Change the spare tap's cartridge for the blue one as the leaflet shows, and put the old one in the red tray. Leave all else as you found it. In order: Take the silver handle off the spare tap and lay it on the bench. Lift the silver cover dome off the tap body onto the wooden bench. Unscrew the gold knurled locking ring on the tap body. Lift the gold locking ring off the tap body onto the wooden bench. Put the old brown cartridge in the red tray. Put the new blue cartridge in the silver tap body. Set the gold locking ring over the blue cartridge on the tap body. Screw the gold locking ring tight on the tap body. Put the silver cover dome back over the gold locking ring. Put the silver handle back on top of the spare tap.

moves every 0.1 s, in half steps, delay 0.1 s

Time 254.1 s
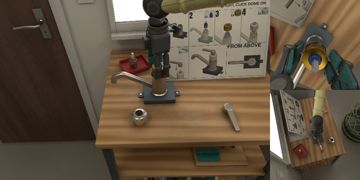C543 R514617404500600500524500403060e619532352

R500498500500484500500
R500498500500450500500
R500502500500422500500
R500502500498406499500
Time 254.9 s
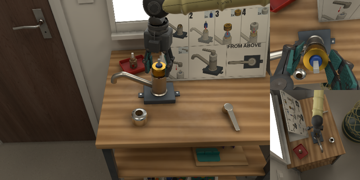C543 R515617404500600500596500471059e624541357

R498500499499394502500
R500500500497396501500
R500500500498396499500
R498500499500396500500
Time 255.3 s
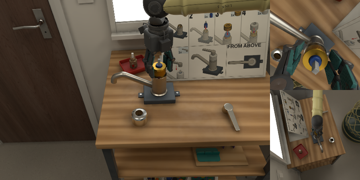C543 R515617404500600500587500549059e626548360

R498500499500400500500
R500500500499400502500
R500500500497400501500
R500500500498402499500
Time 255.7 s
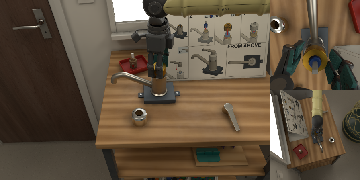C543 R515617404500600500527500596059e627553362

R500498500500400500500
R500500500500400500500
R501502498500400500500e503528509
R498500499497400501500
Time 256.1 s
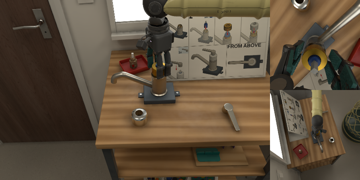C543 R515617404500600500452500588059e628558363

R498500499497400501500
R500498500500402500500
R500500500500402500500
R500500500500400500500
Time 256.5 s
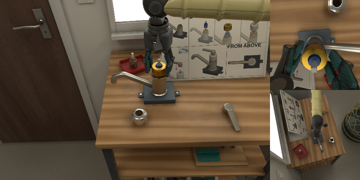C543 R515616404500600500404500530059e628563365

R500500500500402500500
R500498500498414499500
R500500500498430499460
R498502499500458500460
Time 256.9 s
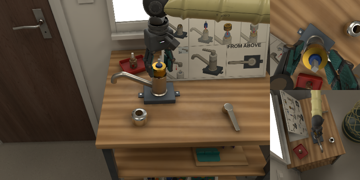C543 R515616404500600500408500461059e628566366

R499500497500486500460
R500500500500498500490
R500500500500504500490
R500500500500530500490
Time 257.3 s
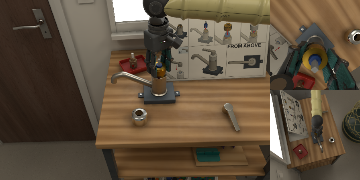C543 R515617404500600500413500450047e628567366

R498500499500564500500e501496498
R498500499501586498500
R498500499501594498500
R498500499501598498500
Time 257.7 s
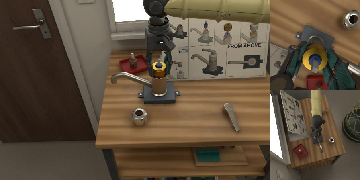C543 R515617404500600500400500499046e628565366

R498500499501600498500
R498500499501600498500e498484496
R497500498501600498500
R497500498501600498500
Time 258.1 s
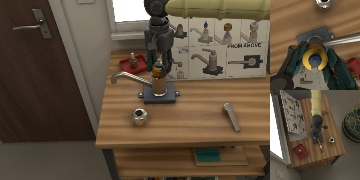C543 R515617404499600500428500569046e629562365

R497500498501600498500
R497500498501600498500
R497500498501598498500e493480493
R496500500501598498500
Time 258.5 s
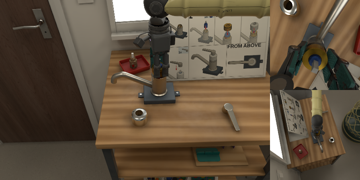C543 R515617404500600500497500600046e628557363

R496500500501600498500
R496500500503600499500
R496500500503600499500e495478492
R496500500503602499500
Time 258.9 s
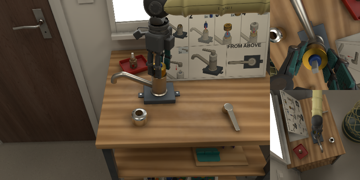C543 R515617404500600499567501574046e627552361

R496500500504604498500
R496500500504604498500
R496500500502604497500
R497500501501604498500
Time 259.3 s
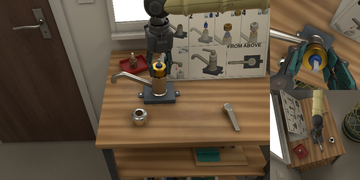C543 R515617404499600500600501503046e626546359

R497500501502604497500
R498502499502604497500e483472486
R498500499501604498500
R498500499499598497500
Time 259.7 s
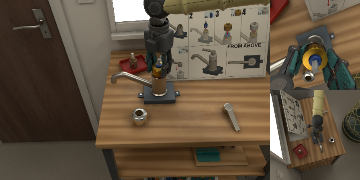C543 R515617404499600500572501430046e624539356

R498500499499582497500
R498500499499560497515
R498500499499530497513
hold
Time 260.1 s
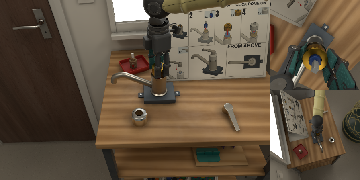C543 R515617404499600500525500403050e621533353

hold
R501500498500500500500
hold
hold
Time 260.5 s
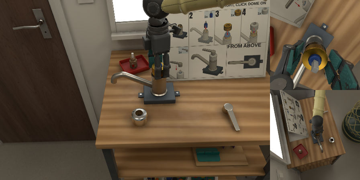C543 R515617404500600500523500403059e620533353

R498500499500464500500
R498500499500426500500
R501500503500408500500
R499500502497400501500
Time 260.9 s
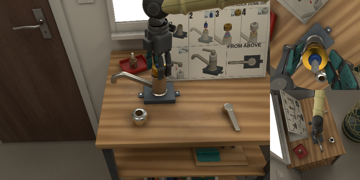C543 R515617404500600500557500418059e621536354

R500500500497398501500
R500500500500396500500
R501500498500396500500
R499500497499396502500
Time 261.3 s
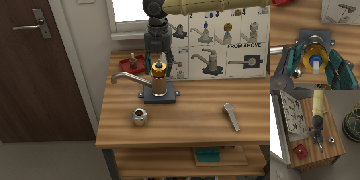C543 R515617404500600500599500483059e624543357

R500500500499396502500
R500500500498396499500
R500500500498396499500
R497500501499398502500
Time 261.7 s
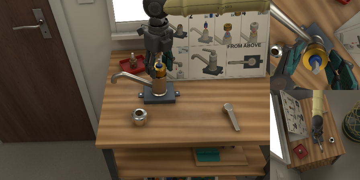C543 R515617404500600500580500560060e626549360

R500500500499400502500e507532512
R500500500500400500500
R500500500500402500500
R498498499498402499500
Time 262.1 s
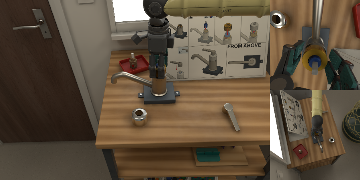C543 R515617404500600500515500599059e627555362

R498500499498400499500
R500502500500400500500
R500500500499400502500
R501500498497400501500
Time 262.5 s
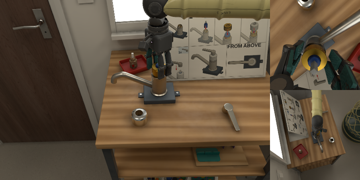C543 R515617404500600500442500582059e628559364

R500500500498400499500
R500500500500402500500
R498500499500402500500e503524507
R500500500500400500500
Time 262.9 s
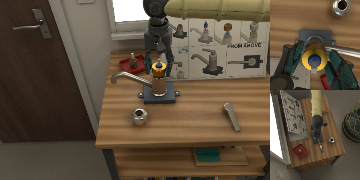C543 R515617404500600500402500518059e628563365

R500500500498408499500
R500500500498424499500
R498498499500448500460
R500498500500476500460
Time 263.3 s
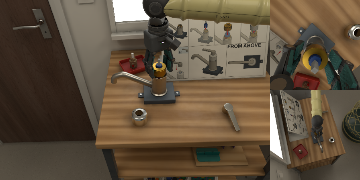C543 R515617404500600500410500456059e628567366

R500500500500494500460
R500500500500500500490
R500500500500516500490
R500500500500550500490
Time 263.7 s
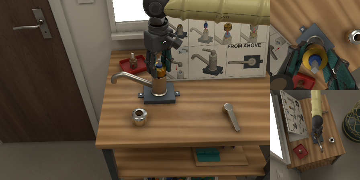C543 R515617404500600500412500452047e628567366

R500500500500578500500
R498500499502592501500
R498500499503598499500e499488497
R498500499501600498500
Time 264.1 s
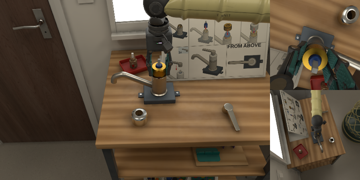C543 R515617404500600500401500511047e629565366

R498500499500600500500
R498500499501600498500
R498500499501600498500
R498500499501600498500
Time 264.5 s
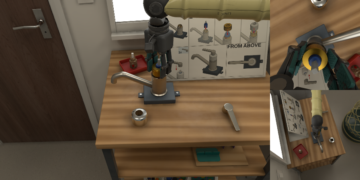C543 R515617404500600500436500577047e628561365

R498500499500598500500
R498500499500600500500e496486495
R498500499501600498500
R496500500503600499500
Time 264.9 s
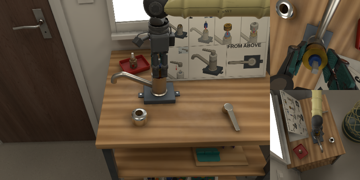C543 R515617404500600500508500600047e628557363

R496500500503600499500
R497500501503600499500
R497500501503600499500
R497500501504602498500
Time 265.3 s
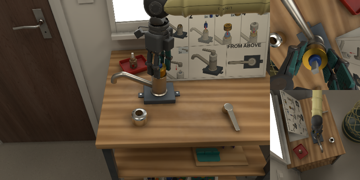C543 R515617404499600499575501566047e627552361

R497500501504604498500e490472489
R497500501504604498500
R497500501502604497500
R498500499502604497500
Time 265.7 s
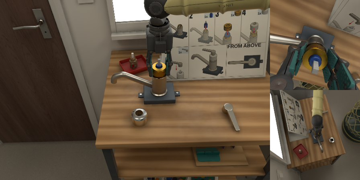C543 R515617404499600500600501492047e626546359

R498500499502604497500
R498500499501604498500
R498500499499604497500e483472486
R498500499499590497500
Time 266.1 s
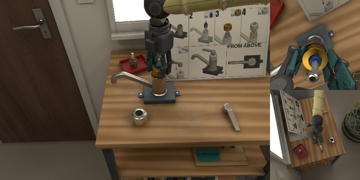C543 R515617404499600500563501422047e623538355

R498500499499570497514
R498500499499542497513
hold
hold
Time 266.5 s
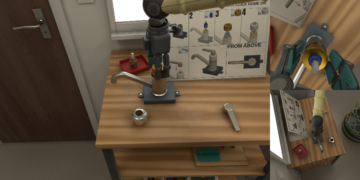C543 R515617404500600500523500403060e620534353

R501500498500496500500
R498500499500470500500
R500500500500438500500
R500500500499414502500
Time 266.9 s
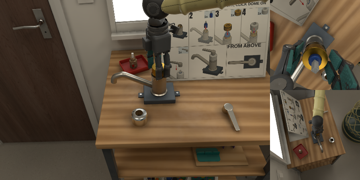C543 R515617404500600500539500408060e620535353

R500500500499400502500
R500500500500396500500
R498500499498396499500
R500500500498396499500
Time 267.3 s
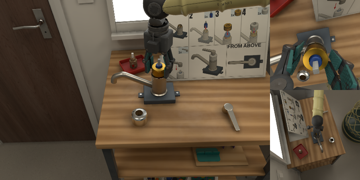C543 R515617404500600500592500460060e624541357

R500500500499396502500
R500500500499396502500
R500500500500396500500e509532513
R500500500500396500500
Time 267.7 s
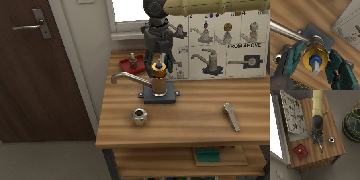C543 R515617404500600500592500539060e626548360

R500500500497398501500
R500500500498400499500
R498500499500400500500
R499500497499402502500
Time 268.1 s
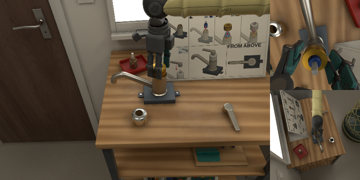C543 R515617404500600500537500593060e627554362

R500498500499402502500
R500500500498400499500
R498502499498400499500
R498500499500400500500e502526508
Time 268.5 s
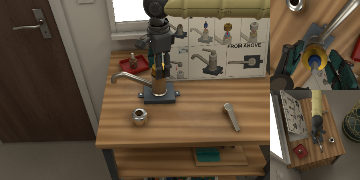C543 R515617404500600500462500593060e628558364

R500500500500400500500
R502500501500402500500
R500500500497402501500
R498500499497400501500
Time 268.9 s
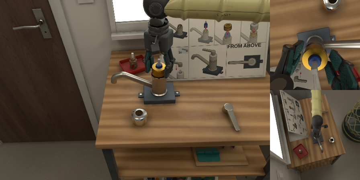C543 R515617404500600500409500541060e629563365

R500500500500400500500
R500498500500406500500
R500500500500420500500
R500500500500442500460
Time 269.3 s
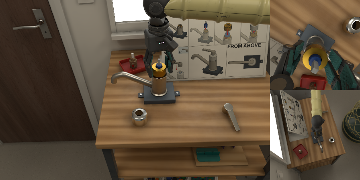C543 R515617404500600500405500469060e629566366

R500500500500470500460
R498498499500492500460
R500500500500500500490
R500500500500500500490
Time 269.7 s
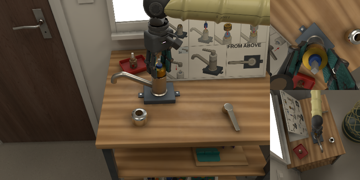C543 R515617404500600500413500450046e629567366

R500500500500500500490
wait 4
R500500500500524500500e500500500
R500500500501550498500
R500500500501574498500e498460489
R500500500501592498500
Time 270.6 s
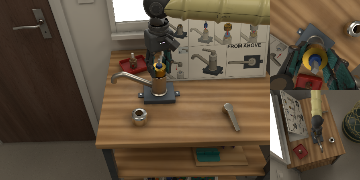C543 R515617404500600500403499474046e629567366

R500500500501600498500
R498500499501602498500
R498500499501602498500
R498500499501602498500
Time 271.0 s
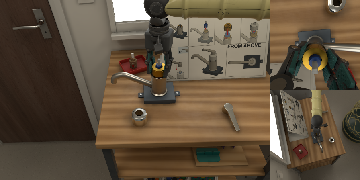C543 R515617404499600500413499549046e628559364

R498500499501602498500
R498500499501602498500
R498500499501602498500
R497500501501602498500
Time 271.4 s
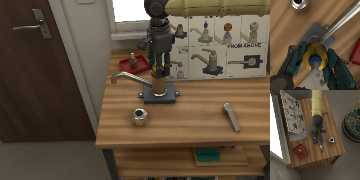C543 R515617404499600500473500596046e628554362

R497500501501602498500
R497500501501602498500
R497500501501602498500
R497500501503602499500
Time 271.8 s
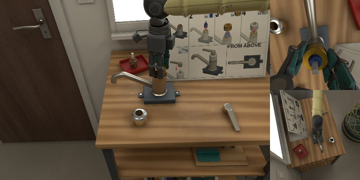C543 R515617404500600499549501587046e626548360

R497500501503600499500
R497500501504600498500
R497500501502600497500
R497500501502594497500
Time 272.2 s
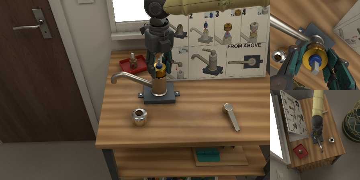C543 R515617404499600499596501527046e624542357

R499500502502584497500
R499500502502572497500
R499500502502560497500
R499500502502548497500e490488494
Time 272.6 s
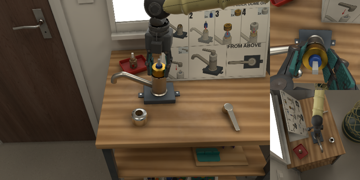C543 R515617404499600500594501467046e622536354

R499500502502538497500
R499500502499530497500
R500500500499522497500
R500500500499516497500
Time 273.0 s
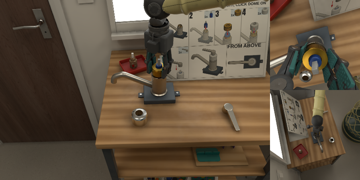C543 R515617404499600500582501443046e621533353

R500500500499512497500
R500500500499510497500
R500500500500498500500
hold
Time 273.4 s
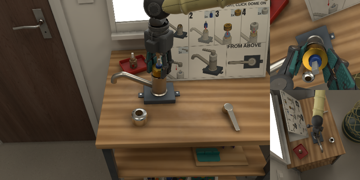C543 R515617404499600500579501438046e620533352

hold
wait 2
R500500500500508500500
R500500500500516500521
R500500500500514500500
